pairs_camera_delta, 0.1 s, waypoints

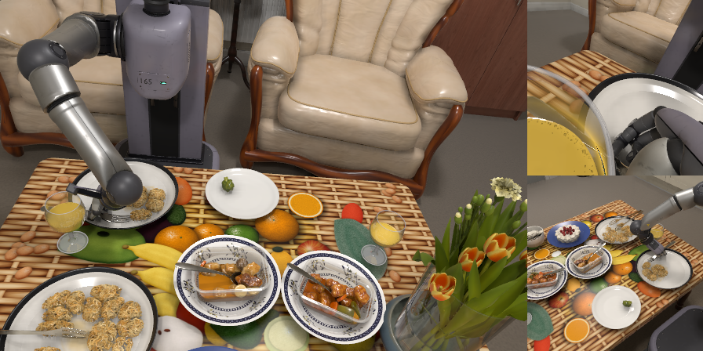R -406 90 943, -59 71 39, -14 -56 81, 0, tips 15 29 90, 16 45 91, 5 37 56, -8 34 50. Camera 1202, 14 -75 -64

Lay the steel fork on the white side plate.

position x=+1 y=-3 z=-2 grip=+1 thumb thumb_x=+1 thumb_y=+4 thumb_z=-2 index index_x=+0 index_y=-3 index_z=-1 middle middle_x=+0 middle_y=+0 middle_z=+1 ring ring_x=+0 ring_y=+1 ring_z=-1
